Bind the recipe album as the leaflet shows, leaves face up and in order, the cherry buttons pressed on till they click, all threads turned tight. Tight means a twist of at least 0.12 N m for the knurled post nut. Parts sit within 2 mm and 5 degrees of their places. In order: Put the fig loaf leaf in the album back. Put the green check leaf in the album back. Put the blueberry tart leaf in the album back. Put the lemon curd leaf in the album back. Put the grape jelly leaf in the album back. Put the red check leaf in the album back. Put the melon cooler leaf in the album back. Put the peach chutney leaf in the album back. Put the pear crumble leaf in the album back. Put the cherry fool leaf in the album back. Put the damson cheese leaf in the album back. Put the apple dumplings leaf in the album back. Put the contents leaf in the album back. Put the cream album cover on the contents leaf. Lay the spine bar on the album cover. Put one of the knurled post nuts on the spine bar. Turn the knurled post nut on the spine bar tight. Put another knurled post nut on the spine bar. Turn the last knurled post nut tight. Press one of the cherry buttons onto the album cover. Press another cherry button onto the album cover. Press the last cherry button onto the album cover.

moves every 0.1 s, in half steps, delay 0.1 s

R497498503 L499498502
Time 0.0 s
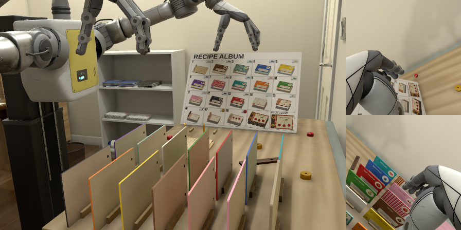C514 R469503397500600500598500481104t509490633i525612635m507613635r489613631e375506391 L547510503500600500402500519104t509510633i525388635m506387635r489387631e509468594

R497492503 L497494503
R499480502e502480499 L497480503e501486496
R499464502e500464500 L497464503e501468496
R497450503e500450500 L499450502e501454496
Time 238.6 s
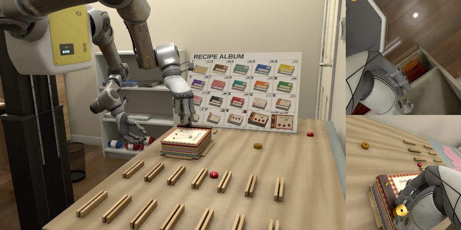C514 R505567495499600500536500407018t516534634i526568636m506568634r488546560e462464457 L460609587587534466532406488014t516464634i525434636m506434635r489433631e421546679

R498498499502394499500t500499500i500501499m500501500e464476440
R496498499502390499500t500497500i500503500m500502500
R496498499502388499500t499496500i500504500m500504500e449486423
R495500497502388499500m500502500
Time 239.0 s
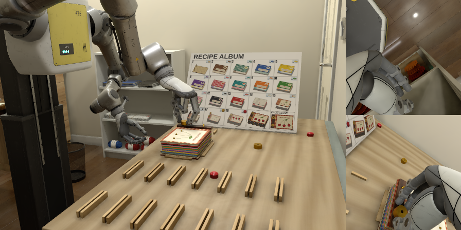C514 R505566495499600499584500446021t515531634i526569635m506569635r488546560e455459447 L460609587587534466532406488014t516464634i525434636m506434635r489433631e421546679

R497500497504388499500t500499500r500500501e444496429
R496500495504390499500i499501500m501500500r500498505
R496498495502388501500m501501500r501497507
R497498497502388501500r501498507
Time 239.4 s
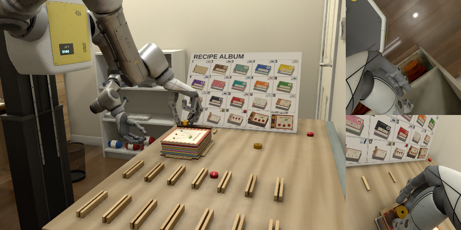C514 R505566495500600499595500531027t515529634i526572635m506571635r489545563e445457434 L460609587587534466532406488014t516464634i525434636m506434635r489433631e421546679

R499498496504388501500t500499500i500501500r500499506
R499498496504390501500r500500504
R499498496502390501500
R499498498501390502500m500501501e540536536
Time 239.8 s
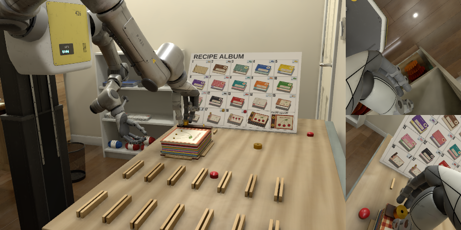C514 R504566495501600499545500589028t515528634i526573635m507572635r489543571e443459430 L460609587587534466532406488014t516464634i525434636m506434635r489433631e421546679

R500498500501390502500
R500500500501390502500
R501498502501388502500
R501498502499388502500
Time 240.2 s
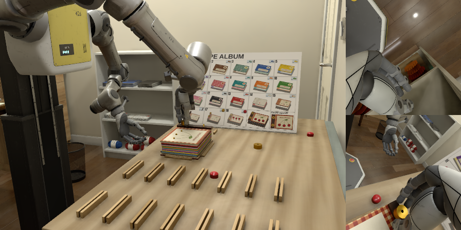C514 R504567494501600500469500595029t515528634i526573635m507573636r489543571e451466439 L460609587587534466532406488014t516465634i525434636m506434635r489433631e421546679

R501498502499390502500
R499498502499398502500
R499496502499434502500
R498496501498472501500
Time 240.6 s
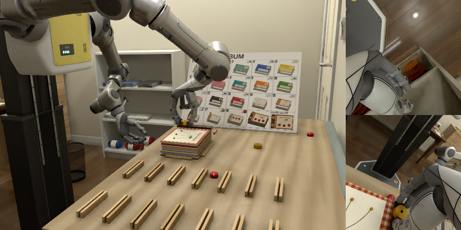C514 R505567495501600501417500555029t515528634i526573635m507573636r489543571e462472455 L460609587587534466532406488014t516464634i525434636m506434635r489433631e421546679

R498498499498494501500
hold
hold
Rt500501500i500499500m500498500
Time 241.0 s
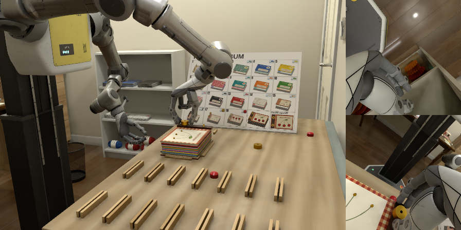C514 R505566495500600500410500544029t515528634i526573635m507573636r489543571e463472459 L460609587587534466532406488014t516464634i525434636m506434635r489433631e421546679

R498498501500502500500t501504501i500495500m500494500
hold
R498498499500510500500t501504500i500495500m500495500
R498500499499544498500t500502499i500499500m500499499
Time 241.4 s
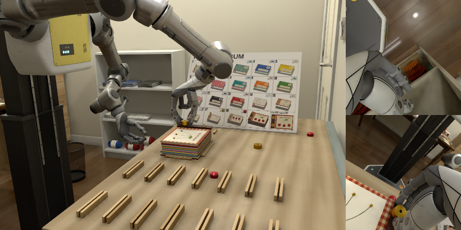C514 R505566495500600500411500546021t515531635i526569635m507568636r489543571e463472459 L460609587587534466532406488014t516464634i525434636m506434635r489433631e421546679

R495500497499582498500t501508498i499498499m500497498r500500499
R494498495500606500500t501515495i499494498m500494497r500500497
R494496495502612499500t502523492i499490497m500491496
R493496498502612499500t502525491i499489496m499490496r500500497
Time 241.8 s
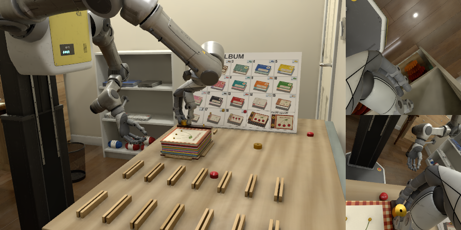C514 R505567495500600499450501587017t516534634i525567635m507566634r489544569e458470448 L460609587587534466532406488014t516464634i525434636m506434635r489433631e421546679

R492496500502612499500t502524491i498488496m499489495r500500497
R492496500501612498500t502524492m499490496r500500497
R492496500501612498500t502523492i498490497r500501497
R492496502501610498500t502522492m500492497r500501497
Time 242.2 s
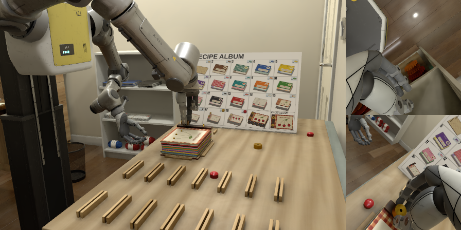C514 R505567494499600499526501596015t516534634i525567635m506565634r489544565e446465433 L460609587587534466532406488014t516464634i525434636m506434635r489433631e421546679

R493496504501610498500t501520493i499490497r500501497
R493496504501602498500t501519494i499491497m500493497r500501497
R493496504501594498500t501518494
R495496506500586500500t501517495i499492498r500501499
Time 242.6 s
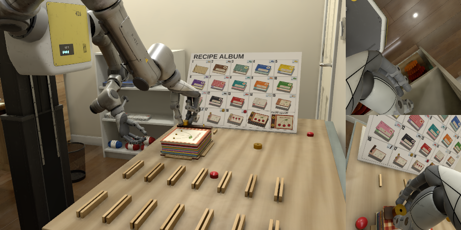C514 R505567494500600500585500553015t516534634i525567635m506565634r489545561e443457431 L460609587587534466532406488014t516464634i525434636m506434635r489433631e421546679

R495496506500580500500t500516495m500494498r500501499e521508521
R495496506498576499500t500516495i499493498e517534510
R495498504498576499500t500516495i499494498m501495498
R495498506498582501500t500514496
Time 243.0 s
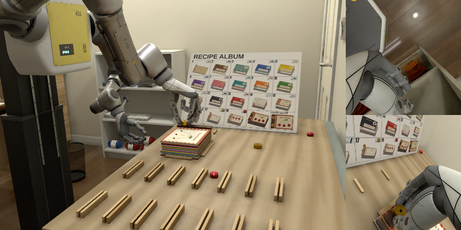C514 R505567494500600501600500499016t516534634i526567635m506565635r489546560e446458434 L460609587587534466532406488014t516464634i525434636m506434635r489433631e421546679

R498498507498590501500t500513496e548512559
R498498507498598501500t500513496i499494498e552510570
R500496506498606501500t500513496m499495498
R499496504498610501500t500513496e547522576
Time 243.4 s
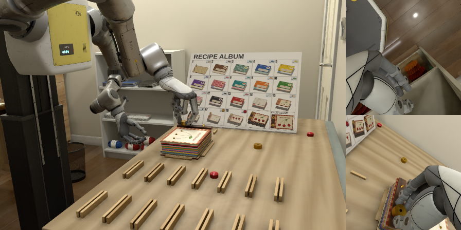C514 R504567494500600501579501439016t516534634i526567635m507565635r489546560e454462443 L460609587587534466532406488014t516464634i525434636m506434635r489433631e421546679

R499496504496604501500t500514496
R499496504496566501500t500515495
R499496504498526501500t500515495i499493498m500494497
Rt500514496
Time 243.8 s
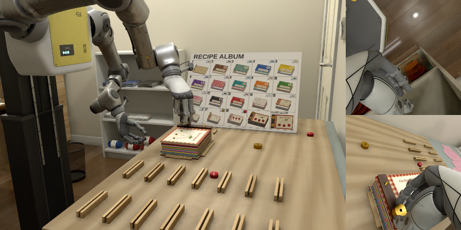C514 R504567495499600500532501405016t516534634i526568635m506565635r489546560e461466455 L460609587587534466532406488014t516464634i525434636m506434635r489433631e421547679

Rt500515496m500493497
R498498499500500500500t500515495i499492497
Rt500515495
R498498501t500515495
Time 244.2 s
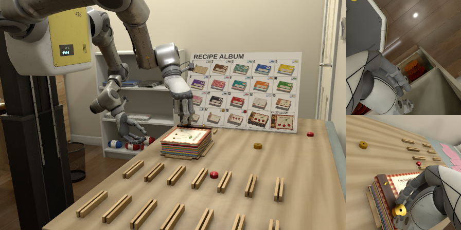C514 R504567495500600500532501405016t516534634i526567635m506565635r489546560e461466455 L460609587587534466532406488014t516464634i525434636m506434635r489433631e421547679

Rt500515495
R498498499t499515495i498492498
Rt499515495
Rt499515495
Rt499515495
Rt499515495
R498498501t500507498i500496499m500497499
R501496502t500499500i500501500m500501500
R501496502499472498500
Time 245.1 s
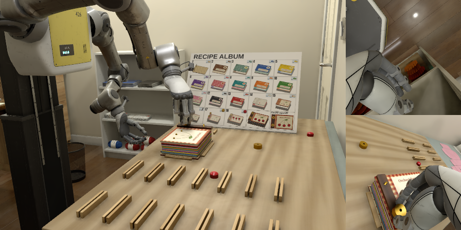C514 R504567495499600500532501405016t516534634i525568635m506565635r489546560e461466455 L460609587587534466532406488014t516464634i525434636m506434635r489433631e421547679

R501498502499430498500
R498498499500400500500t500499500i500501500m500500499e467478445
R495498497502390499500i500502500m500501500
R496498499502388499500t499496500i500503500m500503500e450480427
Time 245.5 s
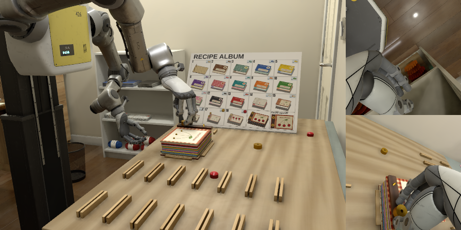C514 R505567495499600499566500425020t516533634i525569635m506567635r489546560e458464449 L460609587587534466532406488014t516464634i525434636m506434635r489433631e421547679

R496500499502388499500m500503500
R498498499502390499500t500498500e442490429
R497498497504388501500m500502500r500498505
R497498497504388501500r500497507e455494453
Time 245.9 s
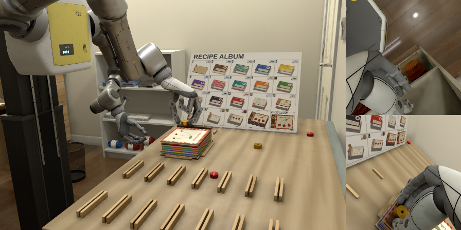C514 R505566495500600498600500494026t515529634i525572635m506571635r489546560e448460436 L460609587587534466532406488014t516464634i525434636m506434635r489433631e421546679

R496498495504390499500t500499500i500501500m501501500r500497507
R496498495502388499500m501501500r500499506
R499498496502388501500
R499498498503390503500r500501503
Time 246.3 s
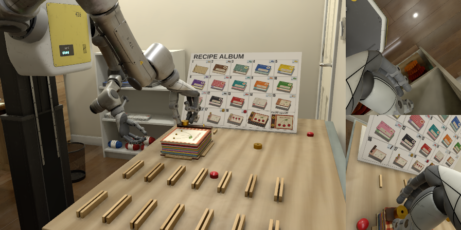C514 R504567495501600499575501567028t515529634i525573635m507572635r489543568e442459430 L460609587587534466532406488014t516464634i525434636m506434635r489433631e421547679

R499498498503390503500
R499498498502388501500
R500498500501388502500e551546554
R500498500501390502500
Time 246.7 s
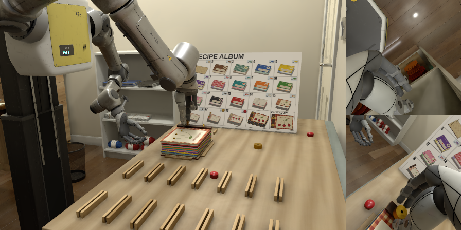C514 R504566495501600500505500600028t515528634i525573635m507573635r489544571e448461436 L460609587587534466532406488014t516464634i525434636m506434635r489433631e421547679

R499500498499390502500
R499498502499390502500e555550584
R499498502499390502500
R498498501499416502500
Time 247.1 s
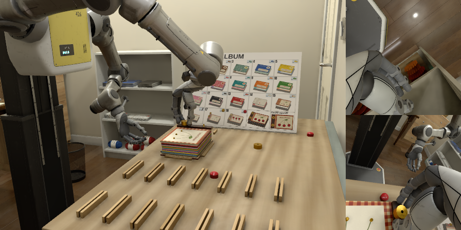C514 R505566495501600501434500575028t515528634i525573635m507573635r489544571e459470449 L460609587587534466532406488014t516464634i525434636m506434635r489433631e421547679

R499498502498458501500
R498498501
R498498499498500501500
hold
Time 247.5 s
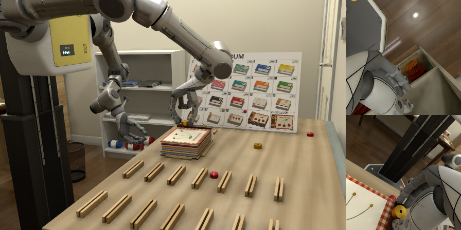C514 R505566495500600501411500545028t515528634i525573635m507573635r489544571e463473458 L460609587587534466532406488014t516464634i525434636m506434635r489433631e421547679

hold
Rt500503500i500497500m500497500
Rt501504500i500495500m500496500
Rm500496500
